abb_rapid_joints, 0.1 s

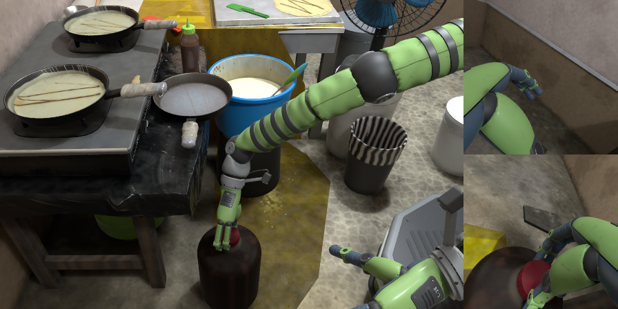R joints -7 107 -54 42 99 53 -120, 734 -129 287, 0 0 -100, 38 92 0, 60, tips 14 3 146, 24 78 144, 6 79 144. L joints -9 39 -19 140 8 -65 55, 612 245 685, 70 -42 -58, -55 -83 -5, 118, tips 15 27 141, 23 -110 144, 6 -110 144. Torso joints 255. Camera 732 507 1164, 0 -74 -67, -100 1 0
T_ROB_R: MoveAbsJ [-7.4,107.1,-53.8,42.0,98.8,53.2,-119.9], vmax, fine, tool0;
T_ROB_R: g_MoveTo 60.1;
T_ROB_R: Set_thumb [14.2,3.2,146.4];
T_ROB_R: Set_index [23.9,77.8,144.0];
T_ROB_R: Set_middle [6.3,78.9,143.7];
T_ROB_L: MoveAbsJ [-8.8,39.3,-18.6,139.6,8.4,-65.1,55.5], vmax, fine, tool0;
T_ROB_L: g_MoveTo 118.1;
T_ROB_L: Set_thumb [15.1,27.5,140.9];
T_ROB_L: Set_index [23.2,-110.2,143.8];
T_ROB_L: Set_middle [6.1,-110.3,143.7];
Set_torso [255.2];

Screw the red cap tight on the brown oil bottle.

T_ROB_R: MoveAbsJ [-10.5,104.4,-48.9,51.8,106.5,44.9,-121.2], vmax, fine, tool0;
T_ROB_R: g_MoveTo 45.1;
T_ROB_R: Set_thumb [15.1,19.6,148.7];
T_ROB_R: Set_index [22.4,66.5,142.0];
T_ROB_R: Set_middle [6.1,72.9,142.7];
T_ROB_L: MoveAbsJ [-8.8,39.2,-18.6,139.6,8.5,-65.0,55.4], vmax, fine, tool0;
